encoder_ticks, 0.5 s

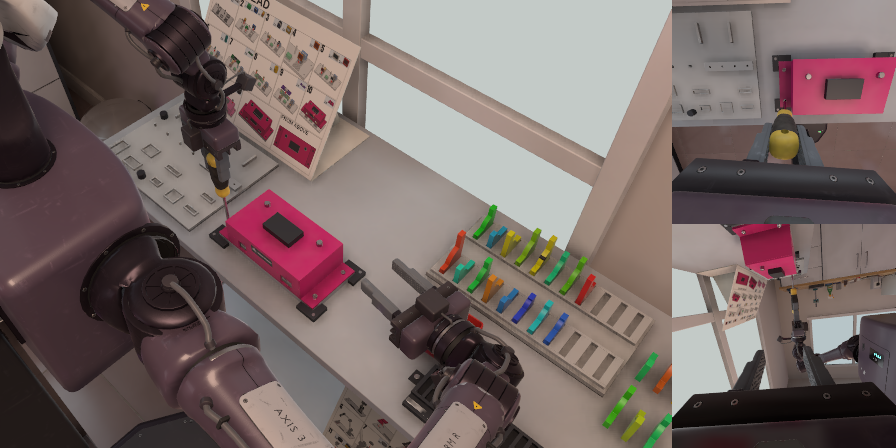R joints 86 100 -116 110 -9 70 54, 374 -269 236, 14 99 -6, -99 14 5, 50. L joints 128 32 -125 126 -61 19 -7, 376 121 190, -1 0 -100, -10 -99 0, 31. Torso joints 820. Base. Camera -76 -599 1038, 46 44 -77, 69 -73 0
3024,3181,730,3298,1943,2846,2660,50,3507,2417,627,3487,1349,2260,1967,31,820,0,0,2048

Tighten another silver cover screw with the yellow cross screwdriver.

3025,3182,732,3299,1942,2845,2661,50,3540,2392,589,3486,1391,2271,1231,0,819,0,0,2048
